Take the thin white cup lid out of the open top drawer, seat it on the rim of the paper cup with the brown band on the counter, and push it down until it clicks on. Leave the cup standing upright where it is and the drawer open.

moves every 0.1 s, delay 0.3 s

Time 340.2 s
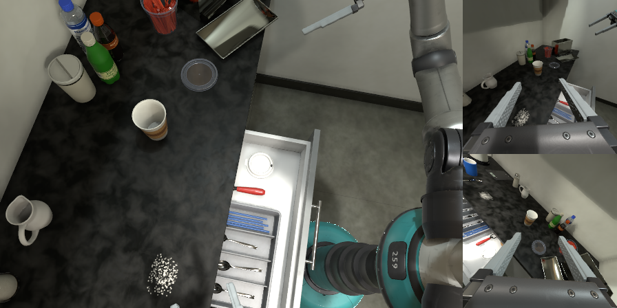C572 R533635372414546479460463584080e617660358 L488642239470534589594494534080e541674160

hold
R498506500
R495515499
R492525498
R490534496
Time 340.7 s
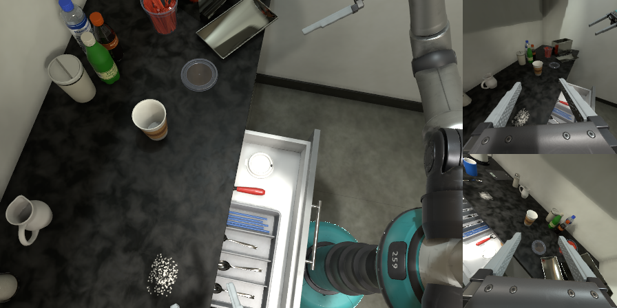C572 R533635372414546480460463584080e617660358 L488642239470534589594494534080e541674160

R488541493
R487546490
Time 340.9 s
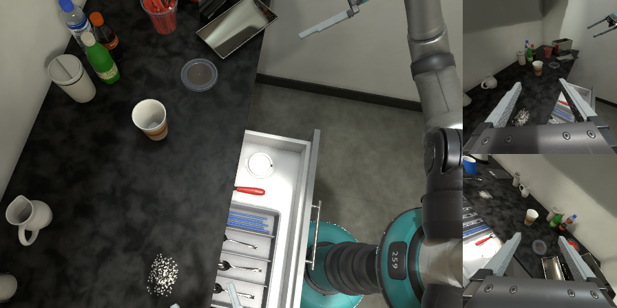C572 R531639372414546479460463584080e617662358 L488642239470534589594494534080e541674160

R488549485
R489549481499502499500
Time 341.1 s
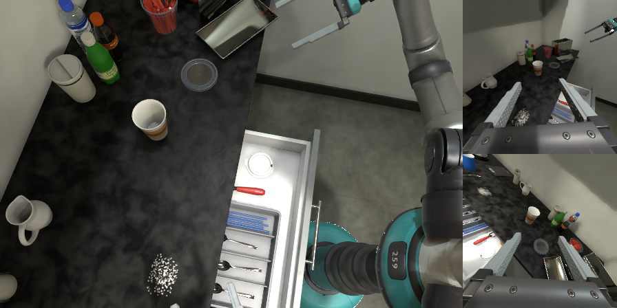C572 R529647371414546479460463584080e618667355 L488642239470534589594494534080e541674160

R491546478498505496500
R494546475496508493500
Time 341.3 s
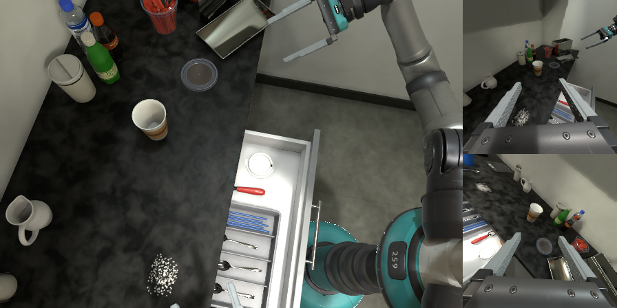C572 R526658368414546479460463584080e619672351 L488642239470534589594494534080e541674160

R497545472495511492500
R499543471495513490500
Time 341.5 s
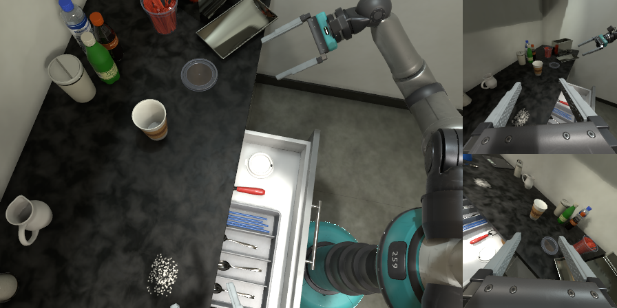C572 R523669364414547481461464585080e620678346 L488642239470534589594494534080e541674160

R500540471494514490500
R502538472494514490500
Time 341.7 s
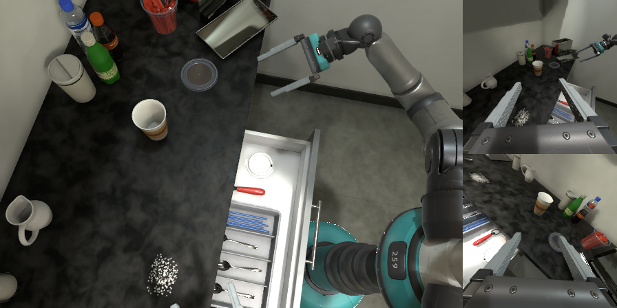C572 R522679358416552485466469589080e623683341 L488642239470534589594494534080e541674160

R504537473494514490500
R506537474494514489500e492523467
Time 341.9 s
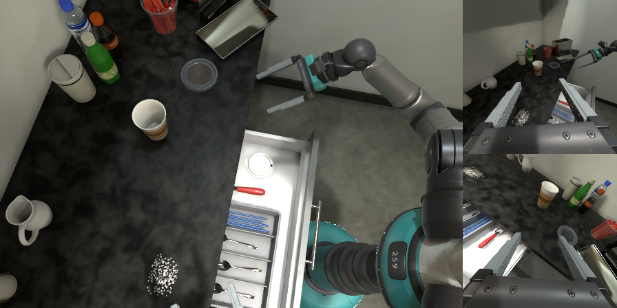C572 R521688352419558492473475593080e625686336 L488642239470534589594494534080e541674160

R507538474494514489500e483531451
R506539475494514490500e480531441
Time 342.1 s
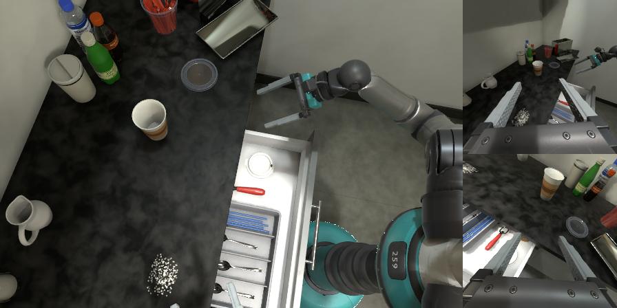C572 R522697345422563497482482597080e626689332 L488642239470534589594494534080e541674160

R507543477494514490500e481524434
R508546479494513490500e481516431
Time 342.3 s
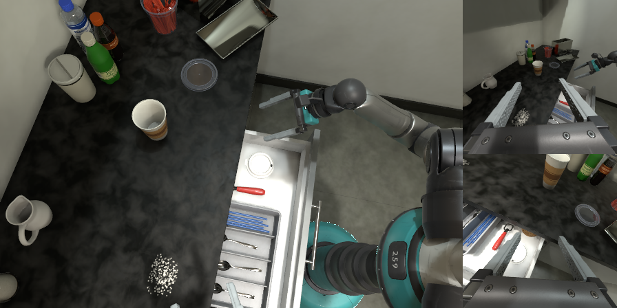C572 R523705340428569502491488599080e625694325 L488642239470534589594494534080e541674160

R508544482495511491500e483507436
R507539486496509492500e488501450
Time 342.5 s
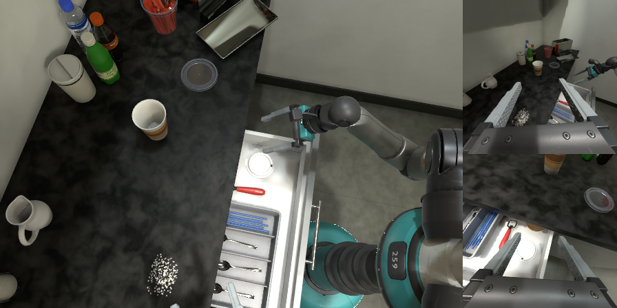C572 R524714334433574506501493600080e621701312 L488642239470534589594494534080e541674160

R506531491498507494500e495498470
R504521495499504497500
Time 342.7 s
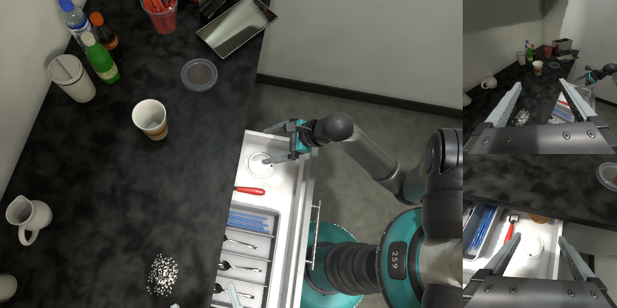C572 R526724330439579508510498599080e616704296 L488642239470534589594494534080e541674160

R502512497499502498500
R501505499
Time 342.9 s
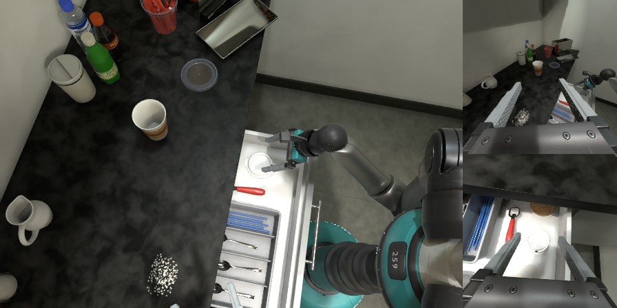C572 R527732327444583510517500599080e613704285 L488642239470534589594494534080e541674160

hold
hold
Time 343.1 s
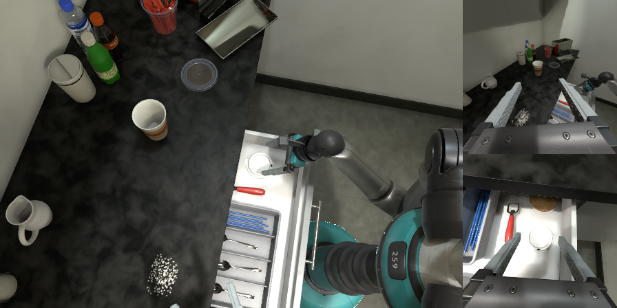C572 R528736326446584511519500598080e613704282 L488642239470534589594494534080e541674160

R500501500
R497509502
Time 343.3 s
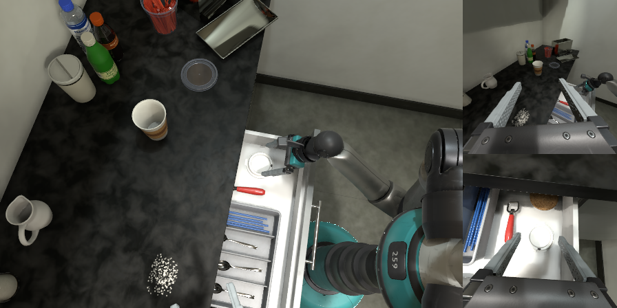C572 R528737326447584511519500598080e613704281 L488642239470534589594494534080e541674160

R494519503
R493523503
R494524502
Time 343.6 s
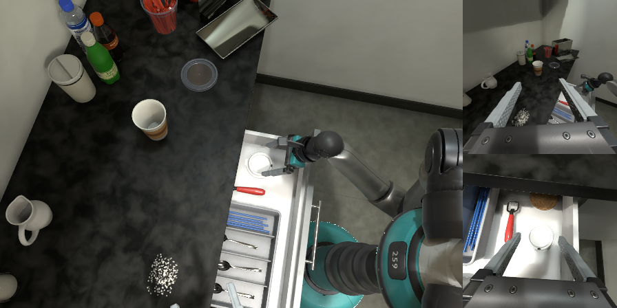C572 R528737326447584511519500598080e613704281 L488642239470534589594494534080e541674160

R496521502
R497517501
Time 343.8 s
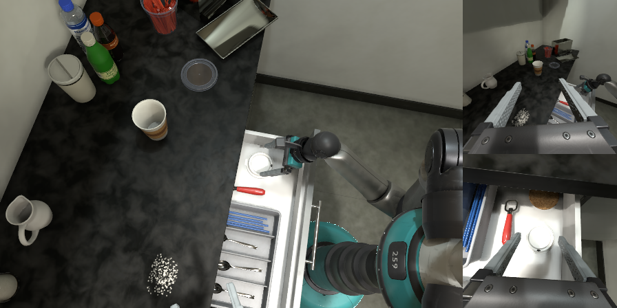C572 R527741326447584510519500598080e613704281 L488642239470534589594494534080e541674160

R498511500
R498506500
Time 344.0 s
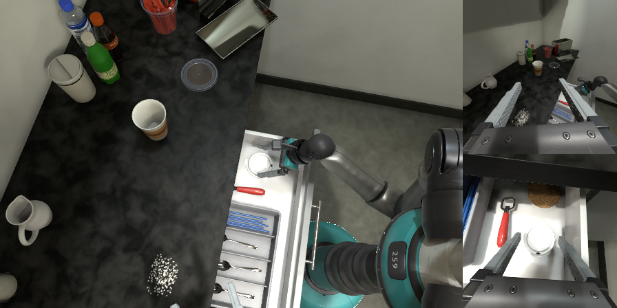C572 R526747327447584510519500598080e612704281 L488642239470534589594494534080e541674160

hold
R500503500
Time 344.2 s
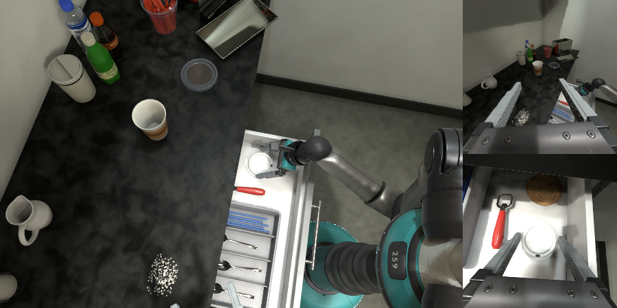C572 R525750327447584510519500598080e612704281 L488642239470534589594494534080e541674160

hold
hold
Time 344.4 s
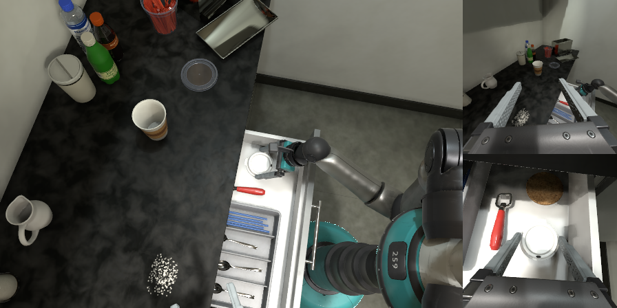C572 R524751327446584510519500598080e611704281 L489642239470534589594494534080e541674160

R501503500500500500480
hold
R501503500500500499500
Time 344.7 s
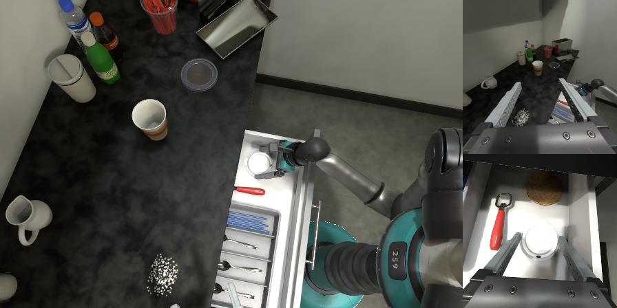C572 R524751327446584511519500598080e611704281 L488642239470534589594494534080e541674160

hold
R501500500
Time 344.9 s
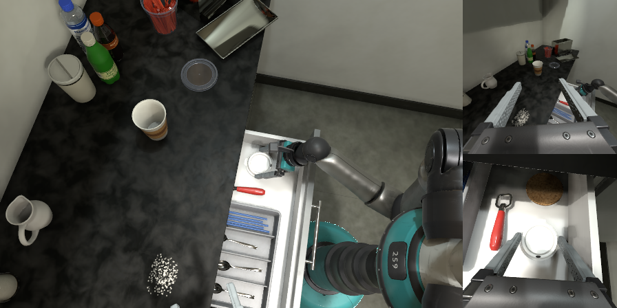C572 R524751327446583510519500598078e611704281 L488642239470534589594494534080e541674160

R502494500e502500503
R502483499500499500500e503500504
R503472499500498500500e501501505
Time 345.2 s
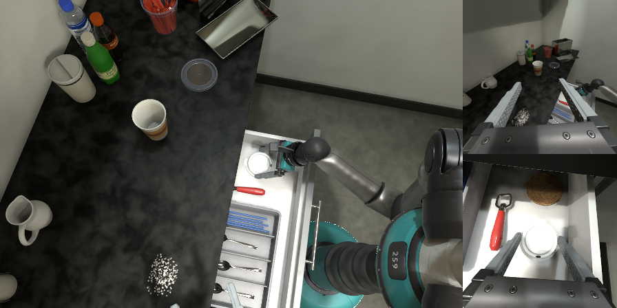C572 R524751327446583510519500598078e611704281 L488642239470534589594494534080e541674160

R503466499500494500500e500502511
R502464498500489500500e499502521
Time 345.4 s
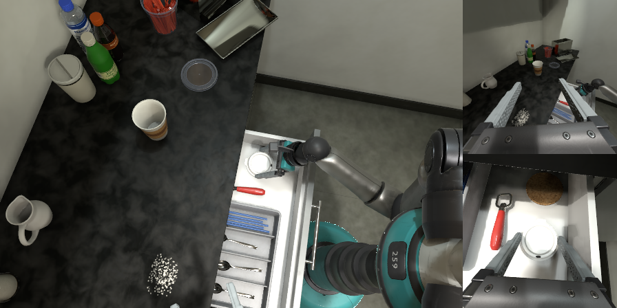C572 R525750327446584511519500598078e612704282 L488642239470534589594494534080e541674160

R501464498500485500500
R501467498500484500500
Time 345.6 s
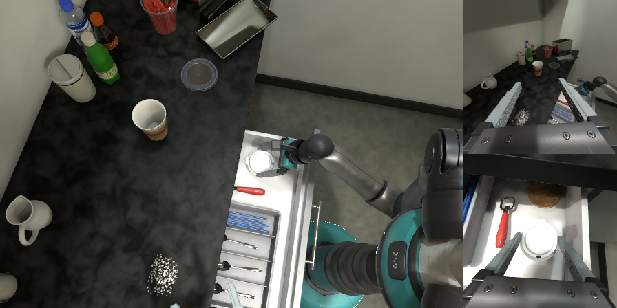C572 R525744327446584510518500598078e612705282 L488642239470534589594494534080e541674160

R501470498499484499500
R500470498499485499500
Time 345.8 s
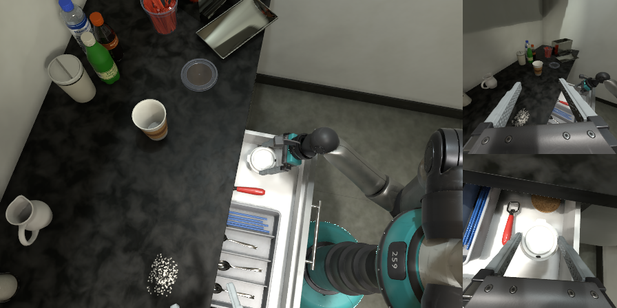C572 R526736327446584506510500599078e612705286 L488642239470534589594494534080e540674160

R500469498500485500500
R500468498500485500500e485497531
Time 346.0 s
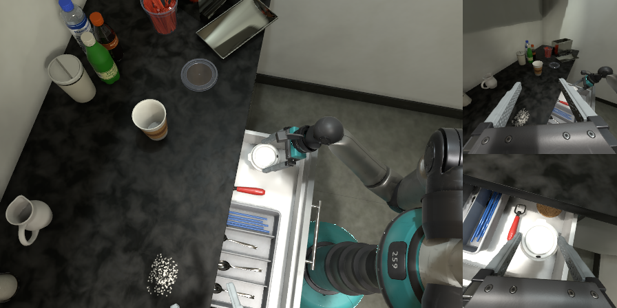C572 R526729326445584499498499600078e611705293 L488642239470534589594494534080e541674160

R499469498500486500500e485494534
R498474500499489500500e488492534
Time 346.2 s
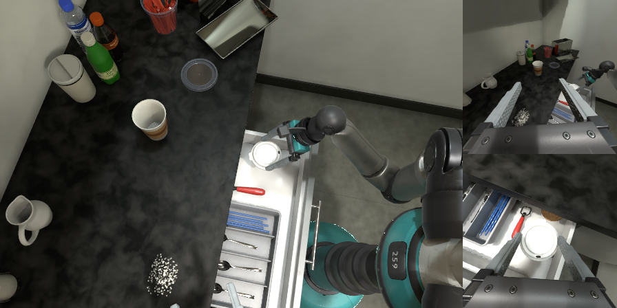C572 R526722326446584493486500599078e608706299 L488642239470534589594494534080e541674160

R498482500499494500500e493493525
R499492500
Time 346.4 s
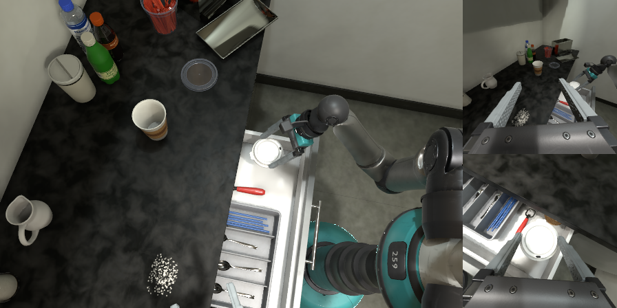C572 R526715325447584487475499597078e605705306 L488642239470534589594494534080e541674160

R499498500500499500500
hold
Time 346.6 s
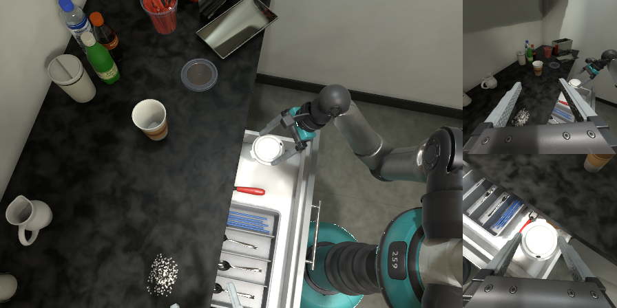C572 R526709325449584482466500594078e603703314 L488642239470534589594494534080e541674160

R500501500
hold
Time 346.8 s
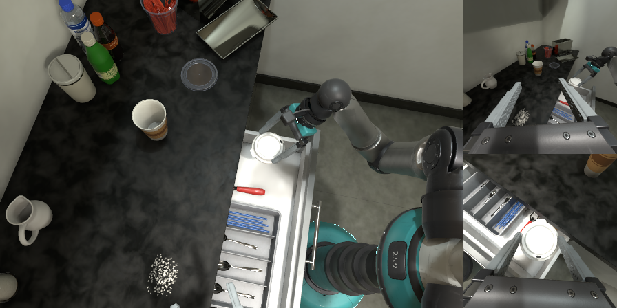C572 R526707325449584481465500594078e602702317 L488642239470534589594494534080e541674160

hold
hold
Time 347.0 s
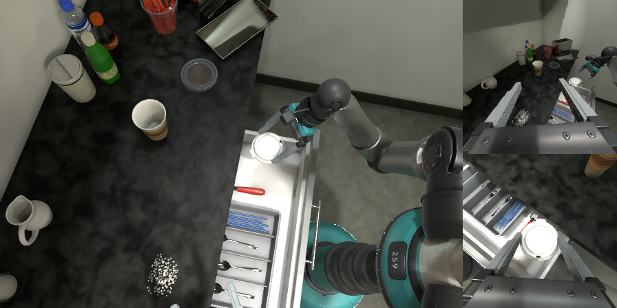C572 R526707325449584480464500593078e602702317 L488642239470534589594494534080e541674160

R500501499
hold
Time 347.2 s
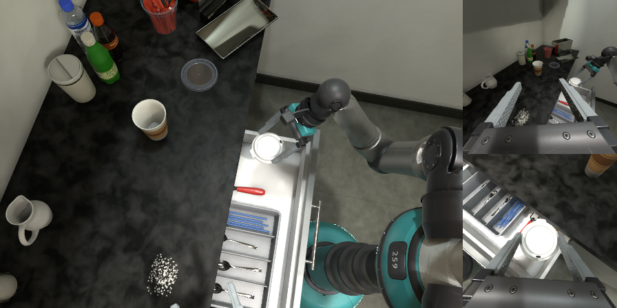C572 R526707325449584481464500593078e602702317 L488642239470534589594494534080e541674160

hold
hold
R496489501e495496512
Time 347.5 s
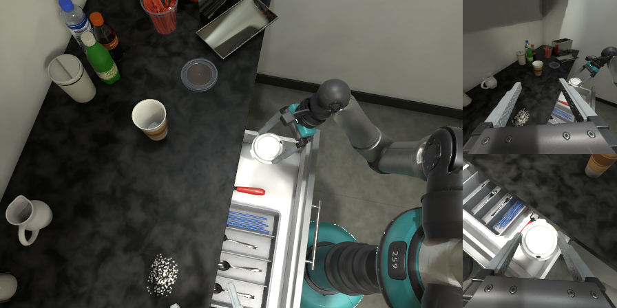C572 R526707325449584481464500593078e602702317 L488642239470534589594494534080e541674160

R490478502500501500500e488490526
R481471505e481482539
R473469506500501500500e475475544
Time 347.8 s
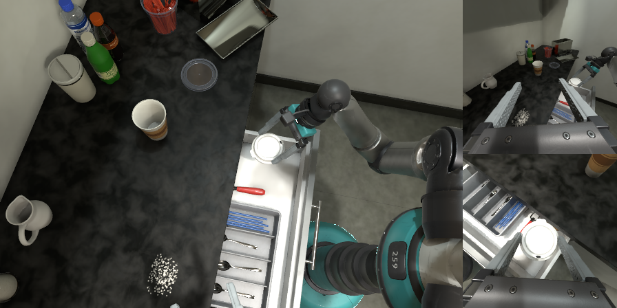C572 R526707325449584481464500593078e602702316 L488642239470534589594494534080e541674160

R465472508500502500500e467476534
R460478509499502501500e461481518
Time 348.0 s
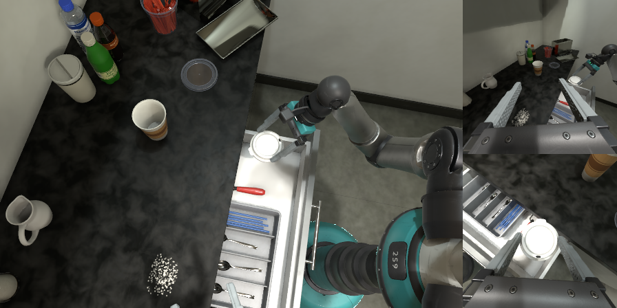C572 R524702325449584481465500594078e599700322 L488642239470534589594494534080e541674160

R456483510500502501500
R455487510500502501500
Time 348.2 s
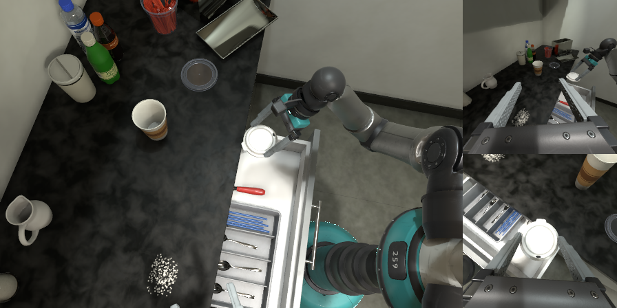C572 R518695327449584482466500594078e594695332 L488642239470534589594494534080e541674160

R454489510500502501500
R453491510500502501500
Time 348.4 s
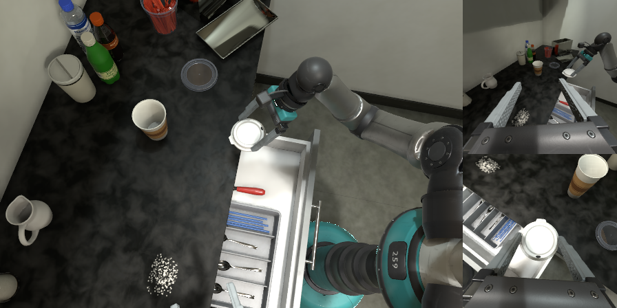C572 R509690329449584482467501594077e585690337 L488642239470534589594494534080e541674160

R453492510501502501500
R454494510501502501500
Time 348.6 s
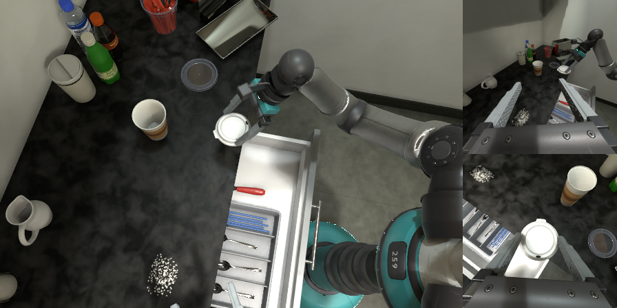C572 R499687331449584482468501595077e576686338 L488642239470534589594494534080e541674160

R457495509500502501500
R462496508
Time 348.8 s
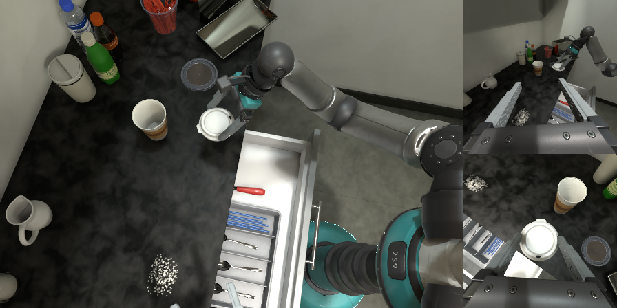C572 R489685334449584483470501595077e568682338 L488642239470534589594494534080e541674160

R471498506501501501500
R480499504
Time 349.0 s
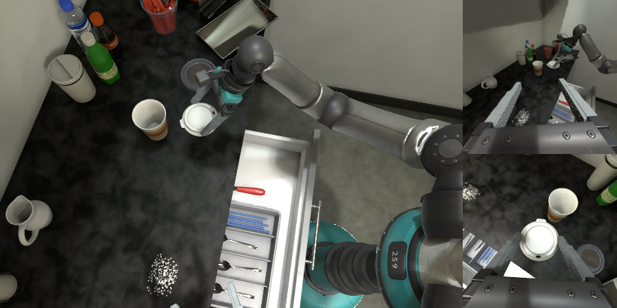C572 R479684336448584484471500596077e561677337 L488642239470534589594494534080e541674160

R489500501
hold
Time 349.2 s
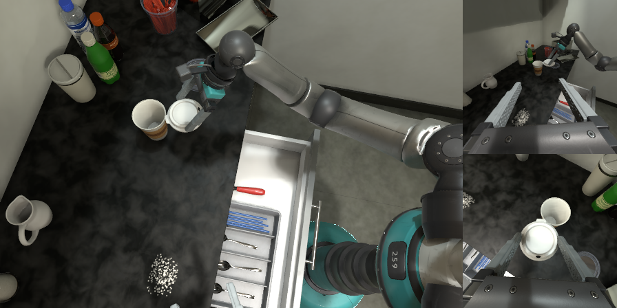C572 R470683338448584484472501596077e555672336 L488642239470534589594494534080e541674160

hold
hold
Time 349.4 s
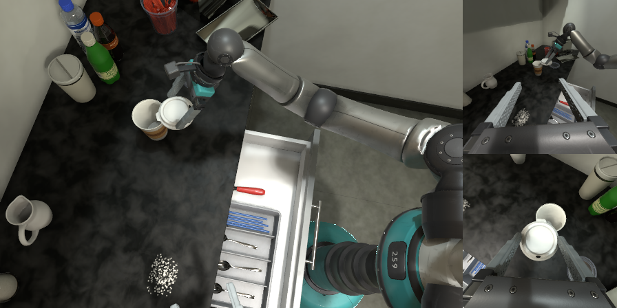C572 R466682339448584485473500596077e552670335 L488642239470534589594494534080e541674160

R492500501
R482501502
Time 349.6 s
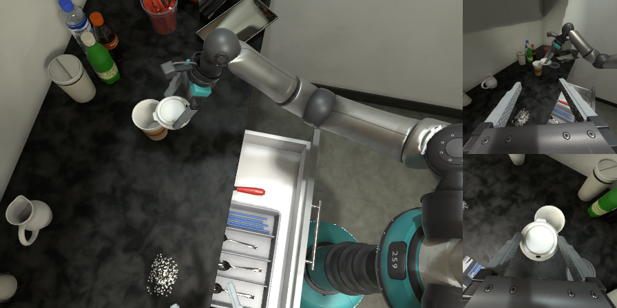C572 R465682339448584485473500596078e551669335 L488642239470534589594494534080e541674160

R473502502
R470504502
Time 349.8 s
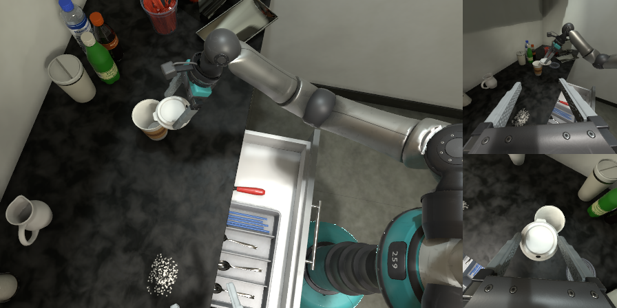C572 R465682339447584485473500596078e551669335 L488642239470534589594494534080e541674160

R473505502
R479506502
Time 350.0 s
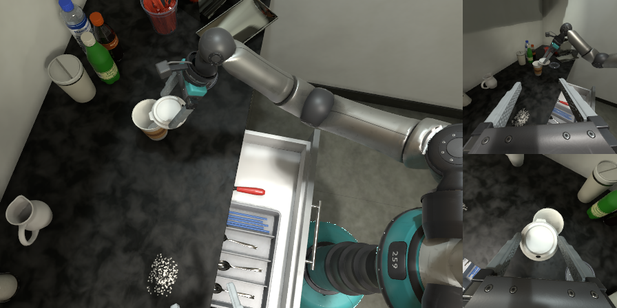C572 R461683340448584485473500596077e549667334 L488642239470534589594494534080e541674160

R488506502
R495506500
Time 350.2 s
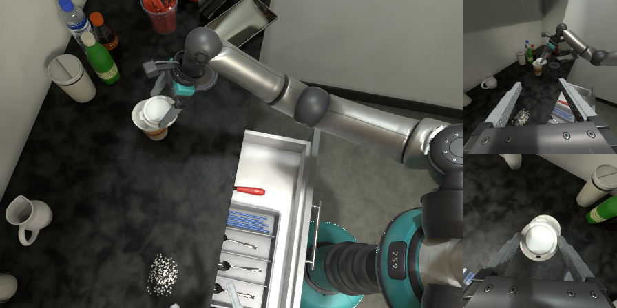C572 R454684340448584485473500596077e544662332 L488642239470534589594494534080e541674160

R498504500
hold
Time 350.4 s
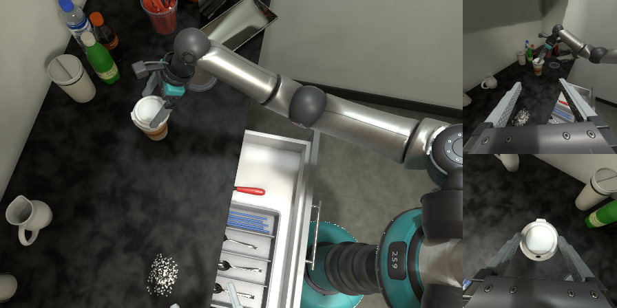C572 R450685341448584485473500596077e541658330 L488642239470534589594494534080e541674160

hold
hold
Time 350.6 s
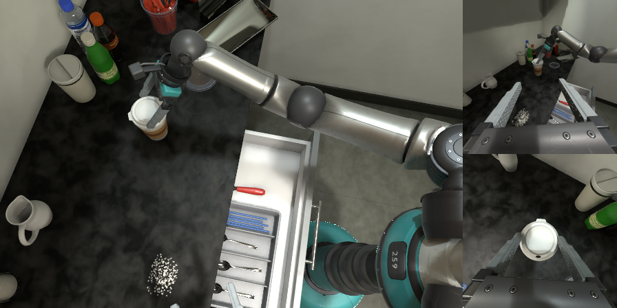C572 R448686341447584485473500596077e541658329 L488642239470534589594494534080e541674160

hold
hold
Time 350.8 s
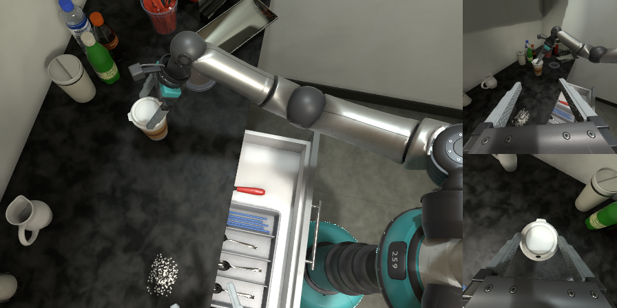C572 R448687341447584485473500596078e541658329 L488642239470534589594494534080e541674160

R500499501
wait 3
R500503501
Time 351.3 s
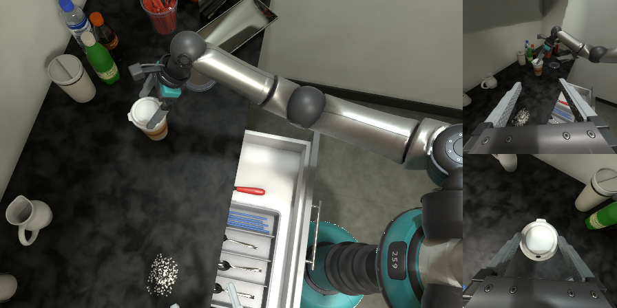C572 R448686341448584485473500596078e540658329 L488642239470534589594494534080e541674160

R500505501
R500506500
R500506500
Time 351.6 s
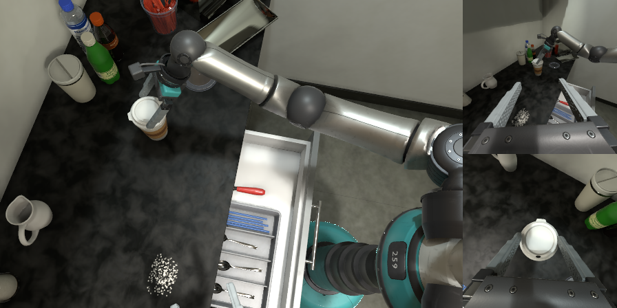C572 R448686341448584485473500596078e540657329 L488642239470534589594494534080e541674160

R500506500
R501506500
